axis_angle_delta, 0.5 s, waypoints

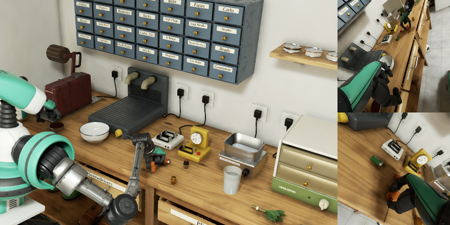R 539 -308 24, 0 0 -100, 100 0 0, 24, tips 15 26 125, 24 65 125, 7 66 126, -10 42 59, -22 40 54. L 400 190 152, 0 0 -100, -71 71 0, 20, tips 17 -22 107, 17 -71 108, 6 -43 74, -10 -40 66, -21 -39 59. Camera -702 -1159 1018, 76 48 -43, 54 -84 3

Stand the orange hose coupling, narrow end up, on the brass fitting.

right position: -0.1 -0.7 2.5; rotation: 0.05 0.95 -0.31 0.1; gripper: 1.0; thumb: 0.0 0.7 -0.2; index: -0.1 -0.1 0.0; middle: -0.1 -0.5 -0.2; ring: 0.0 0.0 0.0; little: 0.1 0.1 -0.1
left position: 0.0 -0.1 -0.1; gripper: 1.9; thumb: 0.0 0.0 0.0; index: 0.0 0.1 0.0; middle: 0.0 0.0 0.0; ring: 0.0 -0.1 -0.1; little: 0.0 0.0 0.0
